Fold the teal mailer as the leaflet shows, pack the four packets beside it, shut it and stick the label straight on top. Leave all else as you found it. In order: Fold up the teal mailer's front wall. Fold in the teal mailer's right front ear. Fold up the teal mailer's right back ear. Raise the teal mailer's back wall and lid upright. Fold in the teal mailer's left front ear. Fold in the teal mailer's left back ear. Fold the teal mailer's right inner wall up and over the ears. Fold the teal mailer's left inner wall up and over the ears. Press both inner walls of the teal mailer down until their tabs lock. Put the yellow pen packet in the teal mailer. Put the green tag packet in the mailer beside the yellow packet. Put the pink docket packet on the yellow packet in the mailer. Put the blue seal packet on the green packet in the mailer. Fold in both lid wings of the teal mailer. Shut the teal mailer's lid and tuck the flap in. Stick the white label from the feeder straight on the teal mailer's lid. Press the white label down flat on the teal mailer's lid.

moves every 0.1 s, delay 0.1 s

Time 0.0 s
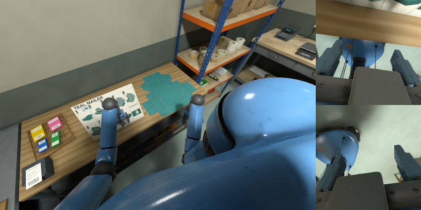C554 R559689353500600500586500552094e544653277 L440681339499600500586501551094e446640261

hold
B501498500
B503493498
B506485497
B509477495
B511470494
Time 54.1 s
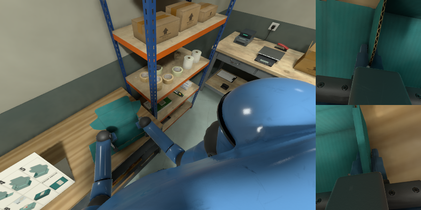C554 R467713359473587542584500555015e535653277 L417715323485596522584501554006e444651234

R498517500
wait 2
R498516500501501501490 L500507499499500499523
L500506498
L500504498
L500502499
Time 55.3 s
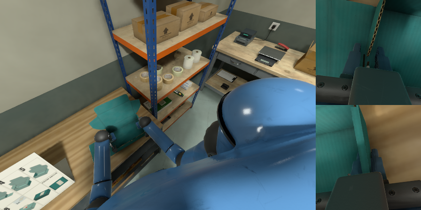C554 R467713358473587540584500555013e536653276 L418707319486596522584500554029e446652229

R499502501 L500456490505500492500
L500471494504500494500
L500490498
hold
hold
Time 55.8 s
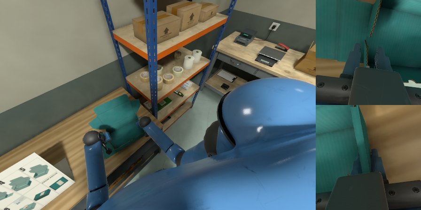C554 R467713358473587541584500555013e536653276 L418695316493596527584491553029e446652225

hold
hold
L499501501
hold
L500500501
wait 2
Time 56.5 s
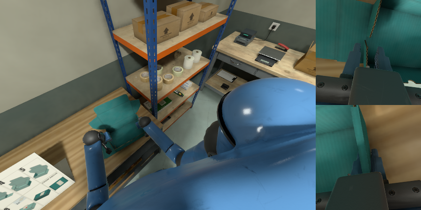C554 R467713358473587541584500554013e536653276 L418695316493596527584491553029e446652226

hold
L499499492504494491470
L498497483507488483500
L497497479509486481500
R500502501502499501500 L497497480508487482500
R502502510502493501500 L498498488505492489500
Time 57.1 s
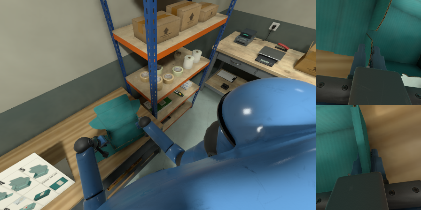C554 R467713358473587541584500554013e536653276 L417694309510592538569466564000e448653217

R504502519501487501500 L500500497502497496500
R506504524501485501500
R505505523501486501500
R504505515501491501500
R502504506
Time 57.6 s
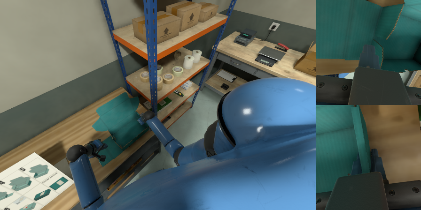C554 R469714367466587534571500570013e534652282 L417693307514590541563460566000e449653216

hold
hold
R500504500500499503500
R501503501499500504500 L497501498501500499500
R501503501499500505500 L485504486506501494500
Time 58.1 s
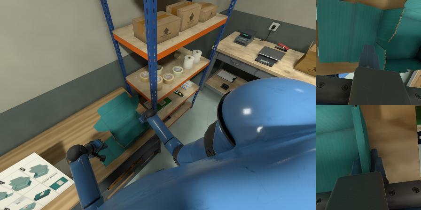C554 R469714368464588533569501572013e534652283 L417693307515590541563459566000e449653215

R501502501499500505500 L472507474512501488500
R500502500498499505500 L467511469515501485500
R500502500498499504500 L469514470515501486500
L475522476512500489500
R501502500500500502500 L482529483508500492500
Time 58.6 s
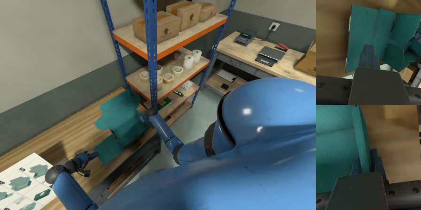C554 R469713368460587529569508572013e534652284 L404698294532575558554435554000e450653214

L491531491504500495500
L498529499
R500502500 L505520506500500500500
L510508511
L513500512
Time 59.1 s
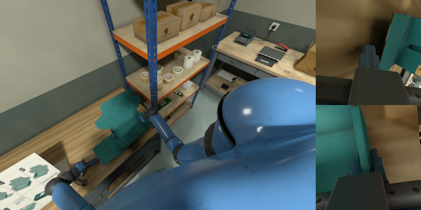C554 R469713368459587528569509572013e534652284 L400713291539566564547426547000e445653217

R500502500501500501500 L512496512500499500500
R500503500503500500500 L508492509501499500500
R500502500505500498500 L505488506502498500500
R499503500506499497500 L505484507503498500500
R499503500505499497500 L506480510503497501500
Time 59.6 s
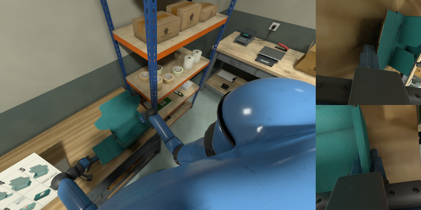C554 R469713368462587531569505572013e534652283 L405710296537565566547425547000e448653215

L507475513503497501500
L509473514503497501500
R499502500502499501500 L511474516504496501500
L514477518504496500500
L515478520504497500500
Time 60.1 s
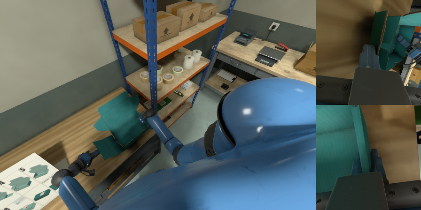C554 R469714368465588534570500572013e533652283 L410695303531562572545423546000e454653211

L515481520504497500500
L509489513
hold
hold
hold
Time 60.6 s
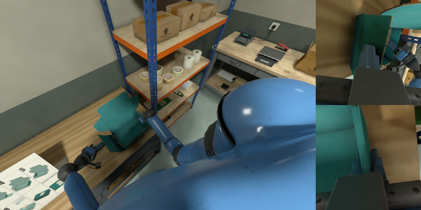C554 R469714368465588534570500572013e533652283 L415689310529559576544422544000e455653209

R499504500 L502502503501499500540
R500506499 L505505506501499500540
R500508499 L507507508501499500540
R500510500 L507507509501499500540
R499511500 L507507509500500500540
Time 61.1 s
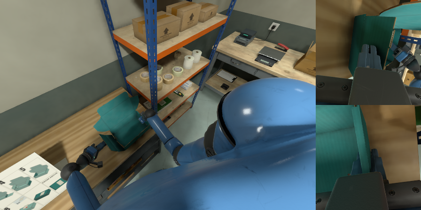C554 R469714369465588534569500572013e533652283 L416690312528558577543421543009e455653209

R499513499 L506507510500500500527
L507507511501499500500
L509508513501498500500
L513509517502498501500
L516510520502498501500
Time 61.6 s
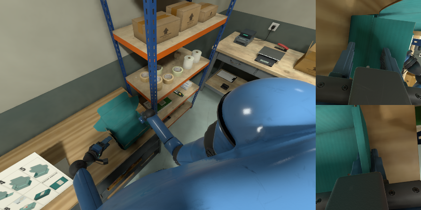C554 R469714369466588534569499572013e533652284 L421694318526556579543420543050e454653209

L516508521499497503500
L514506520496497507500
L509506516492497512500
L504508511487498517500
L500509509485498519500
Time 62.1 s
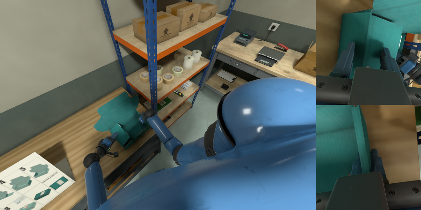C554 R469714369466587534569499572013e533652284 L428698326516562577549427548050e452653210

L499511508484498519500
L499512507484498519500
L500514506484498519497
L500518505483499519500
L499520504482499518500
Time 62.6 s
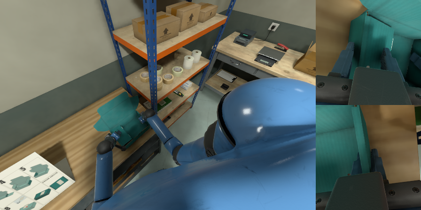C554 R468714370466587534569499572013e532652285 L428701329484582555568468567052e449653220

L499521504483499516500
L499515504486500513500
R500513499 L499509503491500508500
hold
hold
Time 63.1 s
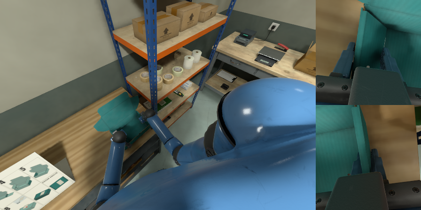C554 R469714369466587534569499572013e533652284 L429707329464586535571501571049e450652229

L500503503500500500504
hold
hold
L497507501499500499490
L493510497499500499490
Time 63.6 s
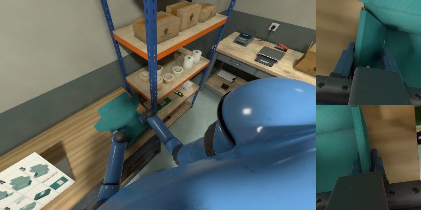C554 R469714369466587534569499572013e533652284 L429707329464586536571501571053e450652229

L491509494499500500460
L491506493499500500460
L493503495500500500460
L497501499500500500460
L499501501499500500469
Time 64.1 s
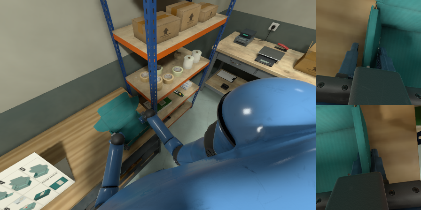C554 R469714369465587534569499572013e533652284 L425710326464586536571500570024e449653226

hold
hold
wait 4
L500502504
hold
hold
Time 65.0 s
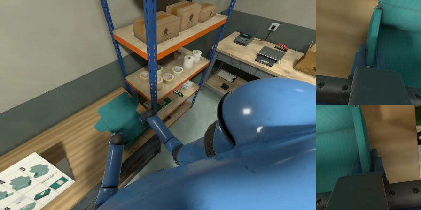C554 R469714369465587534569499572013e533652284 L425710326464587534571501571013e449653227

hold
R500507499 L499502504
R499502498501500502500 L498501504
R497501494501502502500 L493501503500503500500
R494501490501504502500 L487501501500505500500
R491501485501506502500 L482501499500507500500
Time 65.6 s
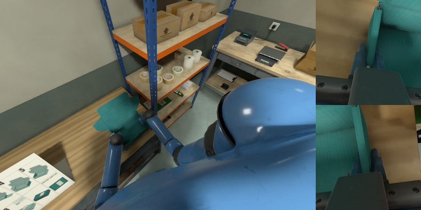C554 R468713366467587536573500569013e534652281 L422710325465587536574501568013e449653224

R489501482501507502500 L479501499500508500500
R488501481501507502500 L478501499500509500500
R488501482501508502500 L477501499500509500500
R488502481501508502500 L477501500500510500500
R487502480501509501500 L477501500500510500500
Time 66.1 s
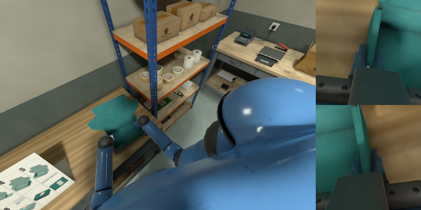C554 R463714357473587541583500555013e534653277 L411710325472586542584501554013e447653223

R486502479502509501500 L477501500500510500500
R486502479502509502500 L477501500500510500500
R486502479502509502500 L478501500500510500500
R486502479502509502500 L479501500500510500500
R486502480502508501500 L481501500500509500500
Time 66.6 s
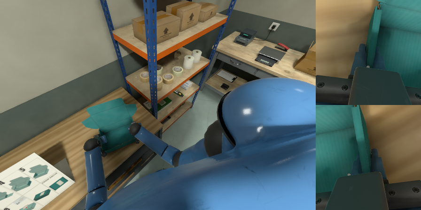C554 R456714347482587545593499538013e532652276 L399710325481586547593501537013e444652226

R486502481502507501500 L483501500499508500500
R487502484502506501500 L484501501500508500500
R488502487502505501500 L487502501500506500500
R492502491 L493502500500504500500
hold
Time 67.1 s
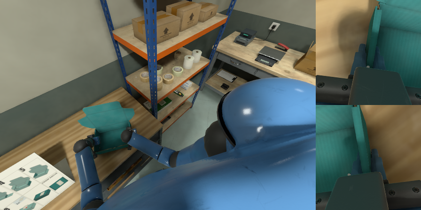C554 R451714339488587547597499526013e528652276 L391710324486586548597501525013e441652229

R498502499502499501500
hold
R499502500502499501507 L501502501500500500507
hold
hold
R499506501
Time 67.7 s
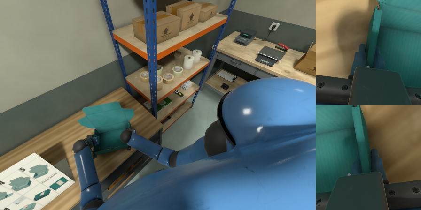C554 R451714339488588547597499526014e528652276 L391710324486586548597501525013e441652229

R500510502502500501500
R500514503 L501506501
R501517504502501501500 L501511501
R501518504 L501515501
L501519501
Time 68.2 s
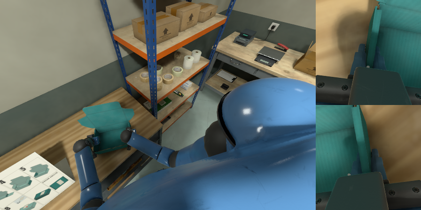C554 R449714341487587547597501526014e527652278 L390711326486586549597502525014e439652231

L501520501
L501521501499500499507
L501520501
L501519502500501499500
hold
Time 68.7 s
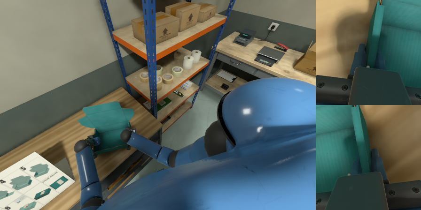C554 R449714341487587547597501526014e526652279 L389713326486587548597502525014e438651232

hold
hold
hold
R501517504503500500522 L501518503501500500522
hold
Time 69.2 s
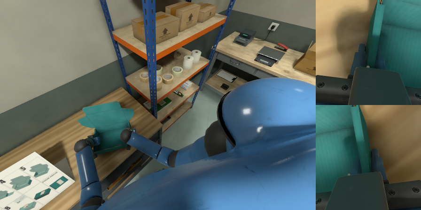C554 R449714341487588546597501526014e526652279 L390713326486587547597502525020e438651233

L501517503
hold
L500516503503500500500
hold
R503517505504501497500 L499517503502500502500
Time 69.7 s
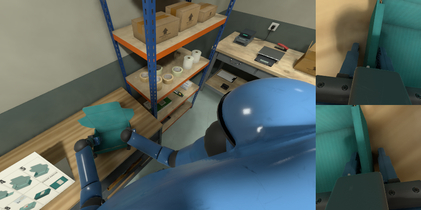C554 R449714341486588546597502526036e526652279 L390714326487587547597501525036e438651232

R506517506505501493500 L497517502501500506500
R508517506506500491500 L495516502500500509500
R509516507506500490500 L494516502500500509500
R508516506505501492500 L494516502501500507500
R506516506505501495500 L495516502501500505500
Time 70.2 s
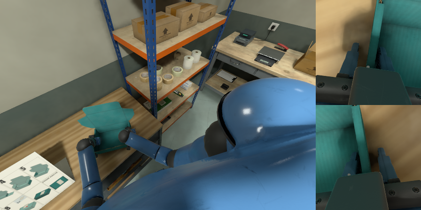C554 R451714341497588548596489526036e523651280 L388714325477587544596513524036e440651232

R505517506 L496517503
R505517506504500497500 L497517503502500502500
hold
L497518503
hold
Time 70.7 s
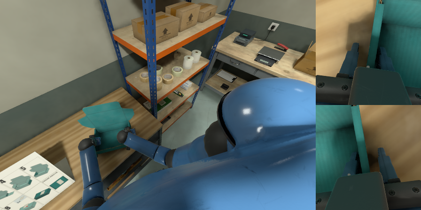C554 R451714342499587549596486526036e522651280 L388714325474586543596516524036e440652232

hold
R501511505502500502500 L499513503503500497500
R499505504501500507500 L502507504504500494500
R498499503501500509500 L503501504504500492500
R498491500501500509500 L504494502504500492500
R502476490500500506500 L506481495503500494500
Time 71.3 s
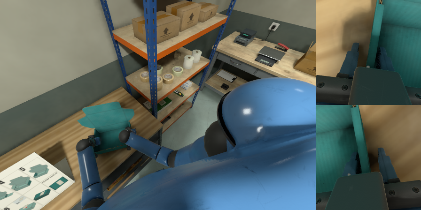C554 R452713340492587548597494526036e527652277 L390713324482587545597508525036e441651230

R505461481499500502500 L508468486502500497500
R508457480498500500500 L507459478500500498500
R511460485499499500500 L506456474498499499500
R514461497500495500500 L507452478499495500500
R519459507500491500500 L509450482500490500500
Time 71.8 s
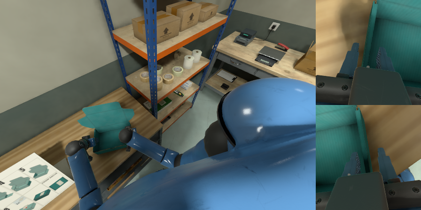C554 R456692332487588546596500527036e536653273 L394693315487588546596501526036e445653222

R524454514501489500500 L510447485501487500500
R528451517501488500500 L511446486501487501500
R526453516501488500500 L510453487501488501500
R521460513502490500500 L507464489501490500500
R514472509502493500500 L505476492500494500500
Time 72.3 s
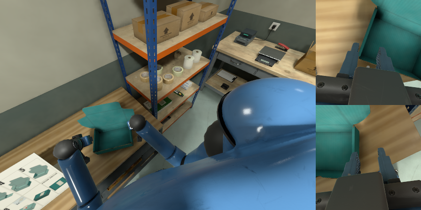C554 R468667339476587543588501547036e539653272 L399665306476587544588501547036e447653219

R508483506501496500500 L503486496500496500500
R503493504 L501494499
hold
hold
hold
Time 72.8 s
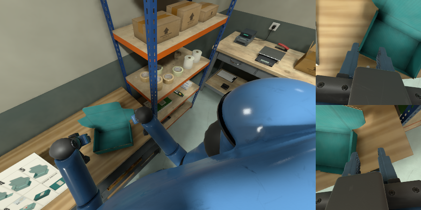C554 R472661341474586543586500552036e538653273 L401660305474586543586501551036e447653220

hold
hold
L500500499
R501500499 L500500498
L500500498
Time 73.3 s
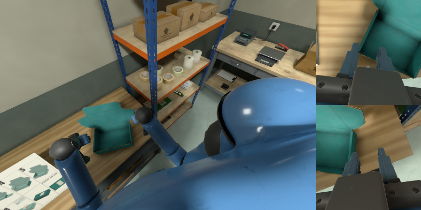C554 R472661341474586543586500551036e538653273 L400660304474587543586501551036e447653220

hold
hold
hold
B500501500
B500503500
B499507501
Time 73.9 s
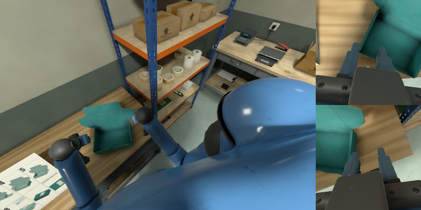C554 R472661341474586543586500551036e538653272 L400660304474587543586501551036e446653220

L500500499 B498510501
B498513501
B498516501
B498520501
B498523502
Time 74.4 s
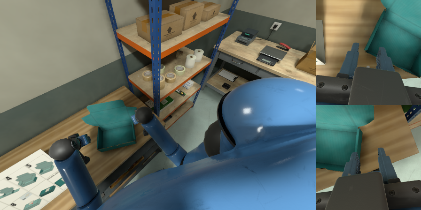C554 R472661341474586543586500551036e539653273 L401660304474587543586501551036e447653220

B497526502
B496529502
B496532502
B496535503
B496538503
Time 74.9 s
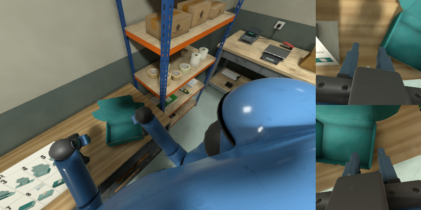C554 R472661341474586543586500551036e538653272 L400660304474587543586501551036e446653220

B495540503
B495543503
B495545503
B494547503
B494548504
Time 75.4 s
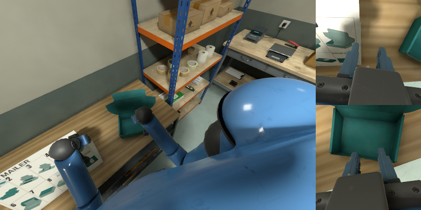C554 R472661341474586543586500551036e538653272 L401660304474587543586501551036e447653219

B494551504
B494552504
B493554504
B493555504
B493556504
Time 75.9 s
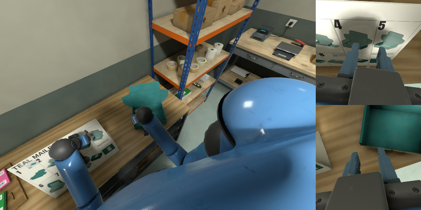C554 R472661341474586543586500551036e541653274 L401660304474587543586501551036e449653221

B493557504
B493558504
B493558504
B493558504
B493558504
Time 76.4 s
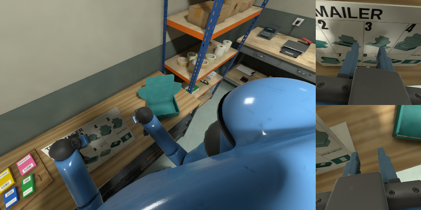C554 R472661341474586543586500551036e539653272 L401660304474587543586501551036e447653220

B493558505
B493558505
B493558504
B493557504
B493556504
